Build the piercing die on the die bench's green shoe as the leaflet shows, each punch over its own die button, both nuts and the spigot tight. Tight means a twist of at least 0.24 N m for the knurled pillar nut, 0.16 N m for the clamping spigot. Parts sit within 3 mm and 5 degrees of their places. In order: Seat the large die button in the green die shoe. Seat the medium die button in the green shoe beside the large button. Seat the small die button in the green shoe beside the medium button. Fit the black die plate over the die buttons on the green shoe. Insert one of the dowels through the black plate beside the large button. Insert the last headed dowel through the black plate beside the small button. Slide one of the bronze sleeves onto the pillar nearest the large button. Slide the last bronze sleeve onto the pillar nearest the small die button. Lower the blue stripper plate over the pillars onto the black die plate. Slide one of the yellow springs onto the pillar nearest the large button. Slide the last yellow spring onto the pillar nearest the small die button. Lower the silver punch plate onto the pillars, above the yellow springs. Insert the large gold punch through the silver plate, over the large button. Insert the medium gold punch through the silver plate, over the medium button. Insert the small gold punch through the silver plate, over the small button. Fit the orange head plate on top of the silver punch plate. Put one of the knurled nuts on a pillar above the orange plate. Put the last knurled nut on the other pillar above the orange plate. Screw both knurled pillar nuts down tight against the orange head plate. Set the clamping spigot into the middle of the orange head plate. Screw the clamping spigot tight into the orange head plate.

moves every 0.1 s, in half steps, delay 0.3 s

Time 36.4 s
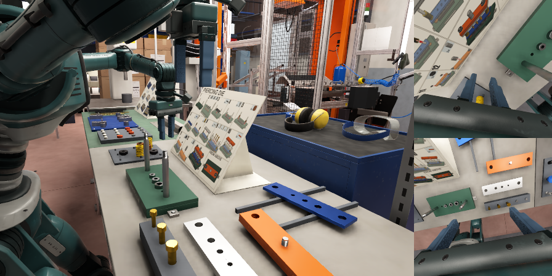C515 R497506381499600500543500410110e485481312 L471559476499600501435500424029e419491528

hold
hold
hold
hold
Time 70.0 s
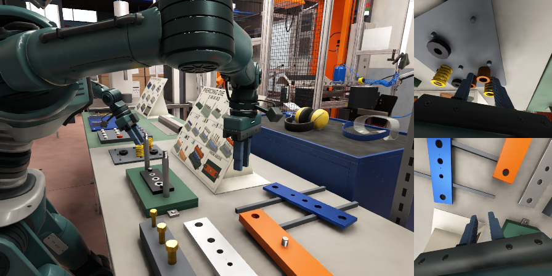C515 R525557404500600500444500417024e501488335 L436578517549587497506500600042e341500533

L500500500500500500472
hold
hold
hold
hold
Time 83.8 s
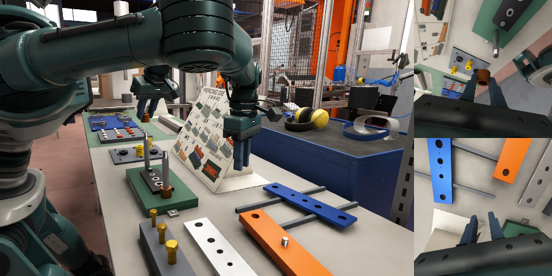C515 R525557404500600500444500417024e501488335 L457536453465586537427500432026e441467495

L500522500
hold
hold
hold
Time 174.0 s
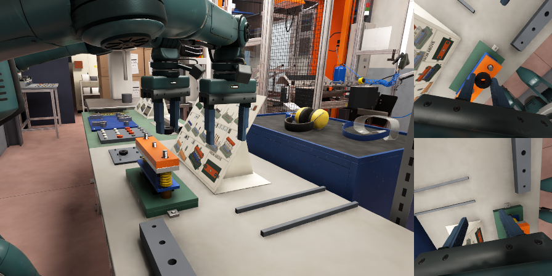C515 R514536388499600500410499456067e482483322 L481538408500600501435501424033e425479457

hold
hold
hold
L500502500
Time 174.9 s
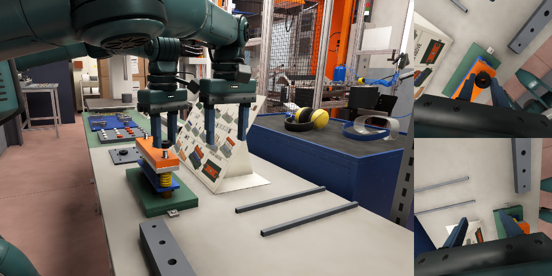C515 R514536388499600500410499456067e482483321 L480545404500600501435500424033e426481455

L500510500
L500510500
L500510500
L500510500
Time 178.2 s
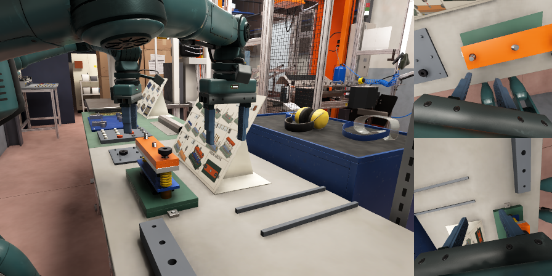C515 R514536388499600500410499456067e482483321 L449545441500600500504500400048e398475490

L454534601501460502500e413528538
L459532601501462502500e416528531
L462534601500464500500e420528523
L464534605500462500500
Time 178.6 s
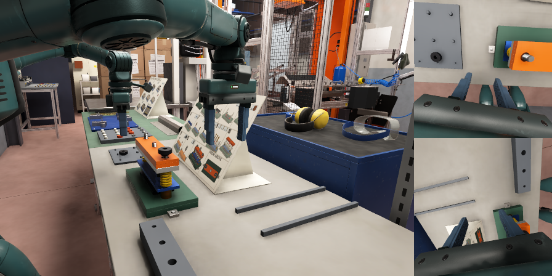C515 R514536388499600500410499456067e482483321 L437552461500600500532500405048e380480502

L466534605500462500500
L469540594501462502500
L473554578501462502500
L483556548503470501500
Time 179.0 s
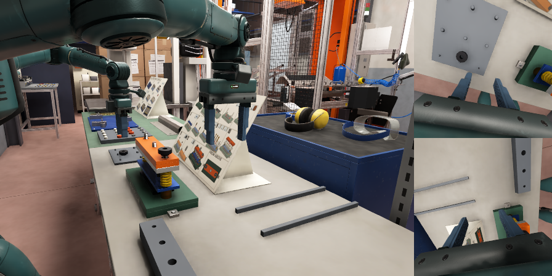C515 R514536388499600500410499456067e482482321 L429559483500600500557500418048e362486507

L493550523502482499500
L499532506
L500514500500498500500
hold
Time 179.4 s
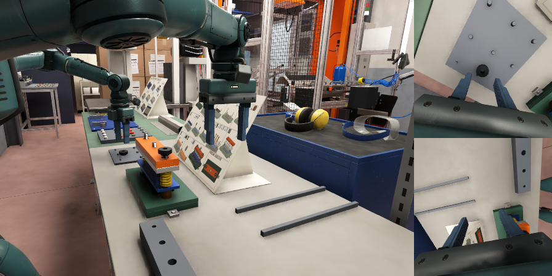C515 R514536388499600500410499456067e482482321 L423570497499600500575501433048e354492508

hold
hold
hold
hold
L499500498
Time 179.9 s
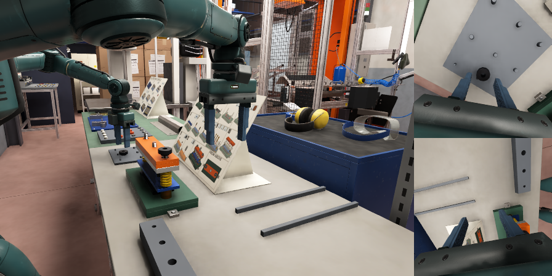C515 R514536388499600500410499456067e482482321 L423573497499600500576501435048e354493508

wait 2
L500502500
L500516500e509496499
L502530499
L503538501
L500536500
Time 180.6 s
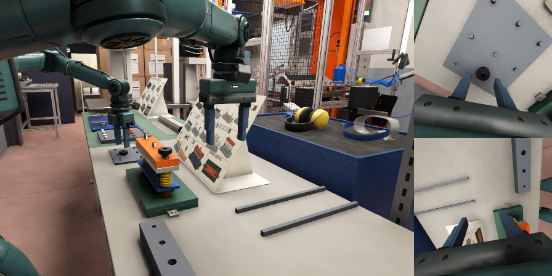C515 R514536388499600500410499456067e482482321 L423573497499600500576501435048e354493508

L500522500
L500508500
hold
L500500500500500500472
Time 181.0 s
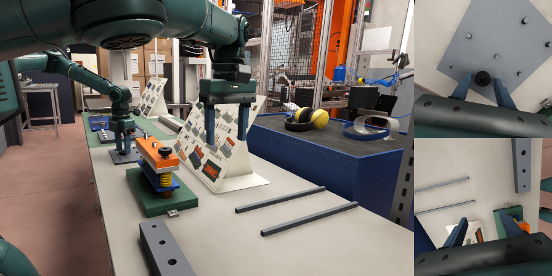C515 R514536388499600500410499456067e482483321 L423580497499600501576501435048e357494508

hold
hold
hold
hold
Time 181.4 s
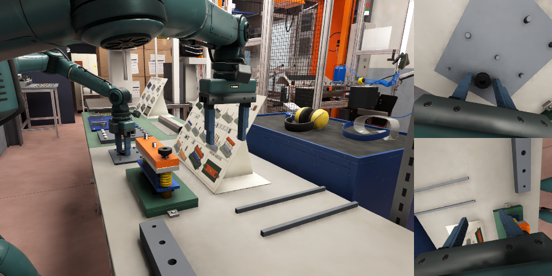C515 R514536388499600500410499456067e482483321 L423581497499600501576501435042e357494508

hold
R490500504500486500479 L500484500
R479498508500468500500 L501466497500498500500
R463496513500444500500 L509448488500486500500
R452494518500426500500 L518438472500474500500
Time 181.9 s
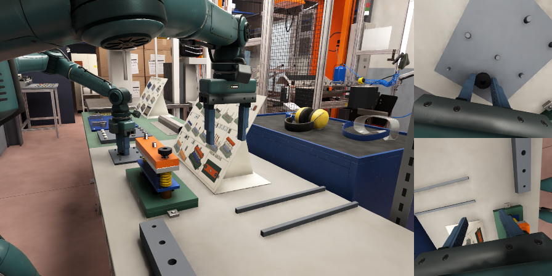C515 R514536388499600500410499456067e482483322 L423581497499600501576501435033e357494508

R447494521500416500500 L537434449500466500500
R447494521500414500500 L548438430500460500500e556464491
R445494522500412500500 L555440419500458500500
R445496522501412502500 L556438416500458500500
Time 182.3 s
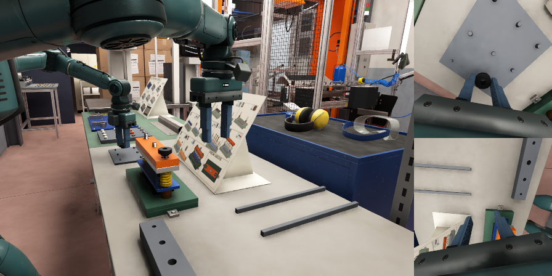C515 R507536391500600500432500427046e482483321 L425571494499600500582501442033e357492508

R445496522499414503500e500494512 L554440417500458500500
R445496522498414501500 L555440419500458500500
R445494522500414500500 L555440419500458500500
R447496521500414500500 L555438419499458498500e571456456
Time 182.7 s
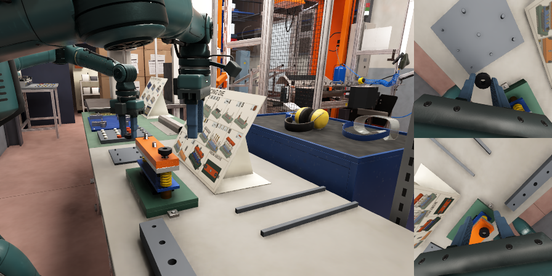C515 R496534395500600500488500401046e482483322 L437558478499600501595501468033e370485506

R456504516500418500500 L554440420499458498500
R465512512501424502500 L551446423500458500500
R477522509501428502500 L544472438500460500500
R487530506500430500500 L533500454500464500500
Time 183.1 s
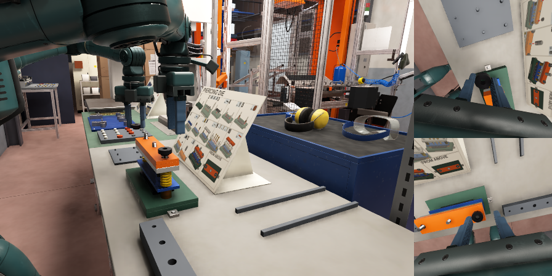C515 R485533400500600500549499413046e482482326 L449546461499600501600501499033e386476498

R492534503500450500500 L516526476499476498500
R497530502500472500500e501506502 L506534491499486498500
R500518500500488500500e500500500 L500524500
R500504500e500500500
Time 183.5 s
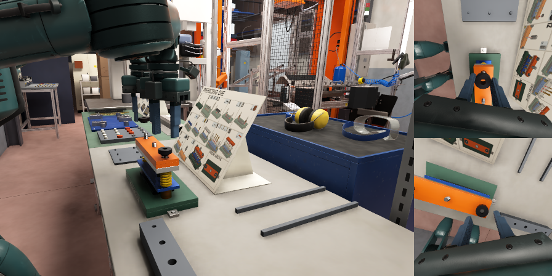C515 R479538402500600500587500450046e483486327 L458539448499600501596501527033e398471489

L500500500500500500500
R500500500
hold
R500504500
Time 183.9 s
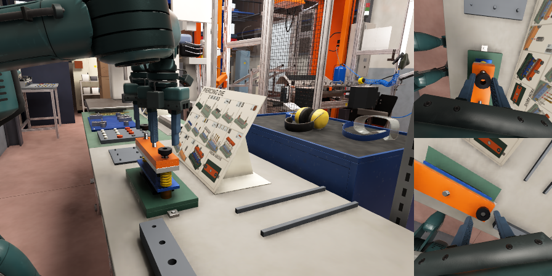C515 R479542402500600500593500462046e483487328 L459544447500600500594500533033e399473489

R500508500
R500510500
R500510500 L500500500
R500512500 L500504500
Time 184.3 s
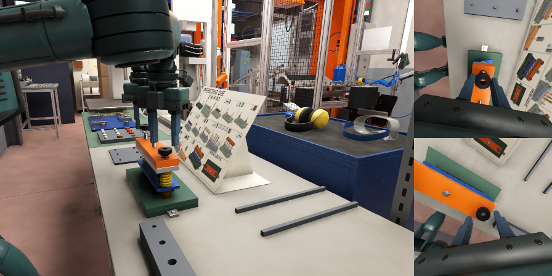C515 R479542402500600500593500462046e483487328 L459544447500600500594500533033e399473489

R500512500 L500508500
R500510500 L500510500
R500510500 L500510500
R500510500 L500512500
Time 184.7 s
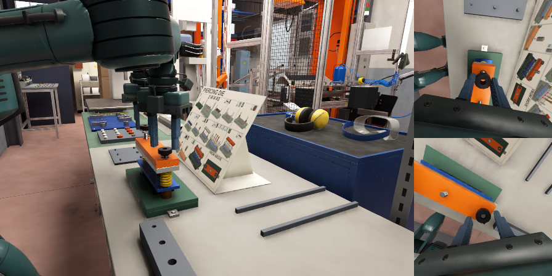C515 R479545402500600500593500462046e483488328 L459544447500600500594500533033e399473489

R500510500 L500512500
R500510500 L500510500
R500510500 L500510500499500498500
L500510500
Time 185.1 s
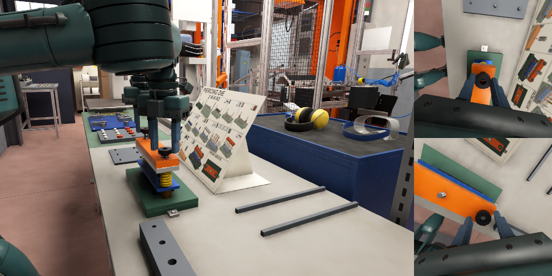C515 R479547402500600500592500462046e483490328 L459547447500600500594500533033e400474489

R500502500 L500510500
L500506500
hold
L500500500
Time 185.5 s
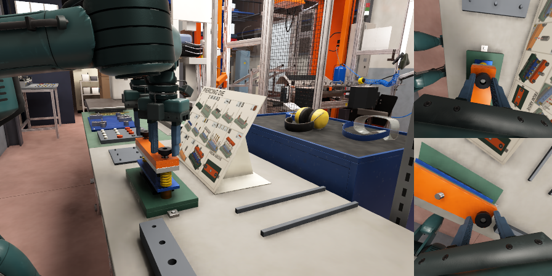C515 R479548402500600500593500462046e483490328 L459549447500600500594500533033e400475489

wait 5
R500500500500500500473
hold
hold
hold
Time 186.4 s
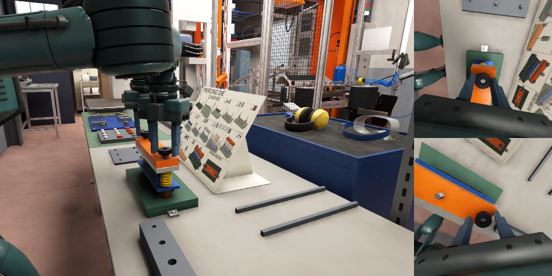C515 R479548402500600500593500462046e483490328 L459549447500600500594500533033e400476489

hold
hold
R498500501500520500500 L500500500500520500500
R498500501500560500500 L500500500500560500500
R498500501500592500500 L500500500500592500500
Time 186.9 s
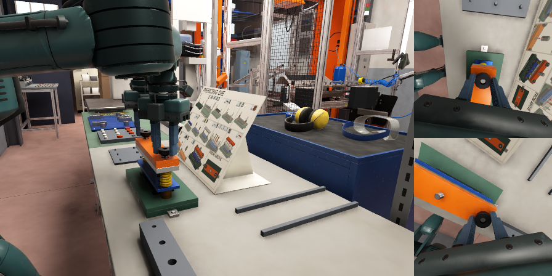C515 R479548402500600500592500462033e483490328 L459549447500600500594500533033e400476489

R498500501500606500500 L500500500500606500500e500512504
R498500501500608500500 L500498500500608500500
R498500501500610500500e498488501 L500498500500608500500
R498500501500610500500 L500498500500606500500
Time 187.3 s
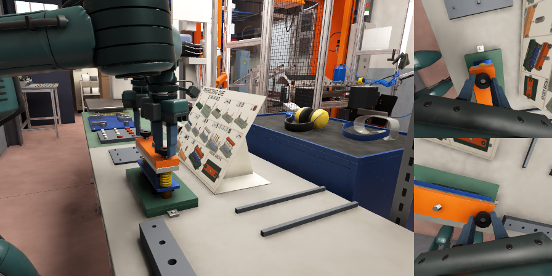C515 R479548402500600500573500431033e483490328 L459549447500600500600500497033e400478490

R498500501500608500500 L500498500499606498500e499508503
R498498501500606500500 L500498500499608498500
R498498501500606500500 L500498500501608497500
R498498501500608500500 L502498499502608499500e503508501
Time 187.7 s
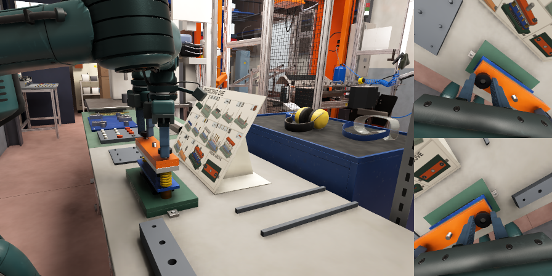C515 R479548402500600500502500400033e483488328 L459549447500600500569500428033e400481491

R498498501502610499500 L502498499500608500500
R498498501502608499500e498486497 L502498499500606500500
R498498501500608500500 L502498499499608498500
R500498500500608500500 L500498500499606498500e498508504
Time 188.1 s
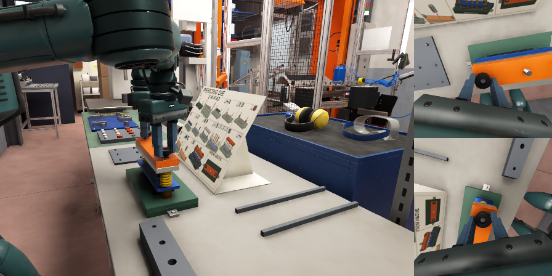C515 R479548402500600499432499427033e483487328 L459549447500600500498500400033e400483492

R500498500502608499500 L502498499501608497500
R501498502502608499500 L502496499501608497500e502502499
R501498502500608500500 L502496499501608497500
R500498500500608500500e497484502 L502496499499608498500
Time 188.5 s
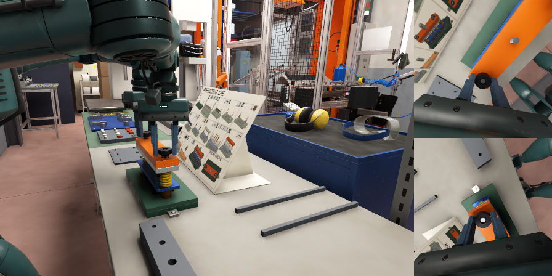C515 R479548402500600499400500496033e483485328 L459549447499600500429499429032e400485492

R501498502502610499500 L502496499499608498500
R501498502502608499500 L502496499501606497500e500502500
R500498500500608500500 L502496499501608497500
R500498500500608500500 L502496499499608498500
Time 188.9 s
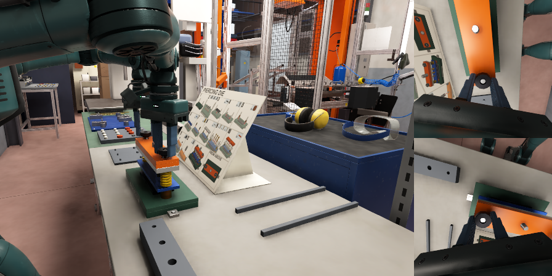C515 R479548402500600499426500567033e482483328 L459549447499600500400499500032e400487492

R501496502502608499500e497482502 L502496499499606498500e498504501
R501496502502610499500 L502496499499608498500
R500496500502608499500 L503496501501608497500
R500496500500608500500 L503496501501608497500
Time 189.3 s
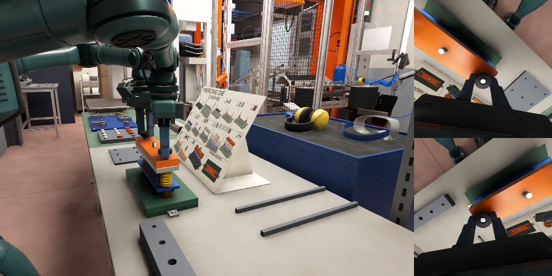C515 R479549402500600500494500600033e482481329 L459549447499600500428500569032e400489493

R502496499500608500500 L503496501499606498500e500500500
R502496499500586500510 L501496502499586498510
R502496499500548500508 L501496502501548497508
hold
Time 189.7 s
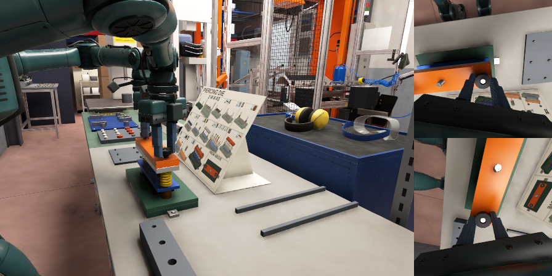C515 R479549402500600500567500574033e481478329 L459550447500600500498500600032e400490493

L499502498
R500502500500478500500 L500502500501480502500
R498502501500436500500e501504502 L500500500499438503500
R498500501500402500500 L500500500498402501500
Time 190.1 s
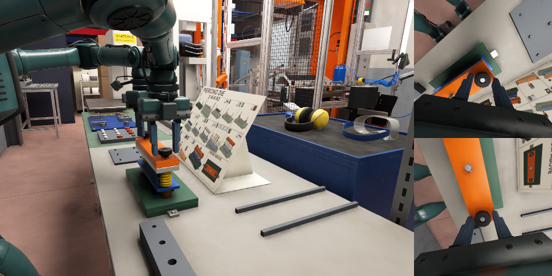C515 R479548402500600500591500542041e480477329 L459549447501600500537500593040e400490493

R500500500500390500500 L500500500500388500500
R500500500500390500500 L500500500500388500500e501488497
R500500500500390500500 L500500500500390500500
R500500500500388500500 L499500498498390501500
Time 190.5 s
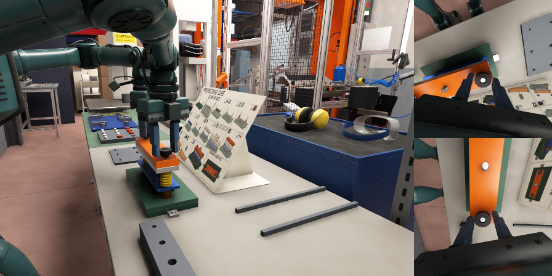C515 R479548402500600500568500574041e481478329 L459549447500600500499500600040e400490493

R500500500500388500500 L498500501498388501500
R500502500500388500500e502506499 L500500500500386500500e499490498
R500500500500388500500 L500500500500388500500
R500500500499388498500 L499500498498388501500
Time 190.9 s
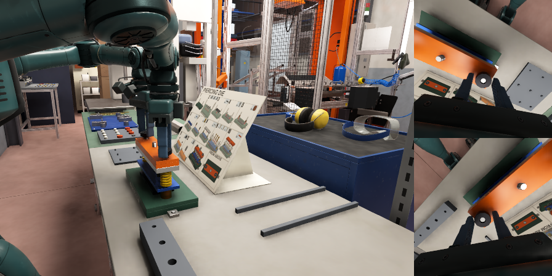C515 R479548402500600500494500600041e482481329 L459549447500600500427500569040e400488493

R500500500500388500500 L500500500498388501500e501490497
R500500500500388500500 L500500500499390503500
R500500500500388500500 L500500500499388503500
R499500498500388500500 L500500500500388500500e501488497
